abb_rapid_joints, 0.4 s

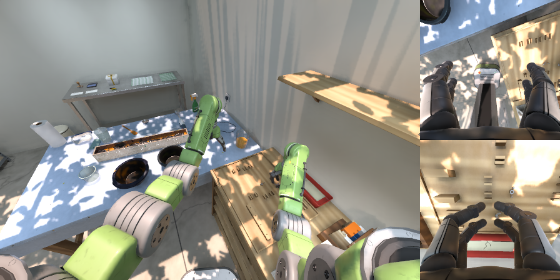R joints 26 9 35 65 125 141 77, 504 -408 125, -1 -1 -100, 93 38 -1, 14, tips 18 -15 147, 18 15 147, -18 15 146, -18 -15 147. L joints -23 67 -12 63 108 162 -139, 636 -38 293, 0 0 -100, 0 -100 0, 126, tips 18 74 147, 18 -74 147, -18 -74 147, -18 74 147. Torso joints 835. Base. Camera 118 -7 837, 73 -4 -69, -6 -100 0
T_ROB_R: MoveAbsJ [26.2,9.4,35.1,65.0,124.5,141.4,76.5], vmax, fine, tool0;
T_ROB_R: g_MoveTo 14.1;
T_ROB_R: Set_thumb [18.0,-15.1,146.8];
T_ROB_R: Set_index [18.4,14.9,146.6];
T_ROB_R: Set_middle [-18.4,15.0,146.3];
T_ROB_R: Set_ring [-18.4,-14.6,146.6];
T_ROB_L: MoveAbsJ [-23.0,66.7,-12.0,62.9,107.9,161.6,-139.1], vmax, fine, tool0;
T_ROB_L: g_MoveTo 126.1;
T_ROB_L: Set_thumb [18.4,74.0,146.6];
T_ROB_L: Set_index [18.4,-74.1,146.5];
T_ROB_L: Set_middle [-18.4,-74.1,146.5];
T_ROB_L: Set_ring [-18.4,74.1,146.5];
Set_torso [835.4];
Set_base [0.0,0.0,0.0];

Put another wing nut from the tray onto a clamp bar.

T_ROB_R: MoveAbsJ [19.7,19.7,20.3,60.6,135.9,125.3,96.0], vmax, fine, tool0;
T_ROB_R: g_MoveTo 13.9;
T_ROB_R: Set_thumb [18.1,-15.3,146.9];
T_ROB_R: Set_index [18.4,14.6,146.8];
T_ROB_R: Set_middle [-18.4,15.3,146.6];
T_ROB_R: Set_ring [-18.4,-14.9,146.7];
T_ROB_L: MoveAbsJ [-23.0,66.6,-12.0,63.0,107.6,161.9,-139.3], vmax, fine, tool0;
